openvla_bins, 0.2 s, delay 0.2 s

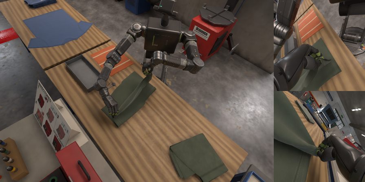R -161 156 1124, 6 89 45, 70 28 -65, 0, tips 16 46 121, 17 62 126, 3 58 126, -12 53 122, -28 55 109. L 104 -144 1270, 12 71 69, 71 43 -56, 0, tips 13 -48 121, 25 -55 125, 3 -59 126, -13 -51 122, -28 -52 110. Base. Camera 1095, 6 -59 -81

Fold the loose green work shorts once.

123 126 135 126 129 125 0 128 128 128 128 128 128 128 128 128 128 128 128 128 128 128 117 126 145 124 130 126 0 128 128 128 128 128 128 128 128 128 128 128 128 128 128 128 128 128 128
